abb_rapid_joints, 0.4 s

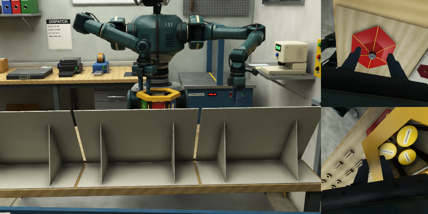R joints 105 24 -113 110 -82 70 -69, 393 -63 213, 0 0 -100, 49 87 0, 27. L joints 93 65 -107 99 -91 75 -57, 450 358 171, 0 0 -100, 100 -1 0, 62. Torso joints 499. Base. Camera 2002 -12 597, -96 1 -28, 2 100 -1
T_ROB_R: MoveAbsJ [105.3,24.1,-113.3,110.1,-82.2,69.8,-68.8], vmax, fine, tool0;
T_ROB_R: g_MoveTo 27.3;
T_ROB_L: MoveAbsJ [93.0,65.1,-107.5,98.9,-91.0,75.4,-56.7], vmax, fine, tool0;
T_ROB_L: g_MoveTo 62.5;
Set_torso [499.1];
Set_base [0.0,0.0,0.0];

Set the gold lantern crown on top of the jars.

T_ROB_R: MoveAbsJ [103.8,23.7,-114.2,109.8,-84.0,68.7,-68.8], vmax, fine, tool0;
T_ROB_R: g_MoveTo 0.0;
Set_base [-0.1,0.1,0.0];
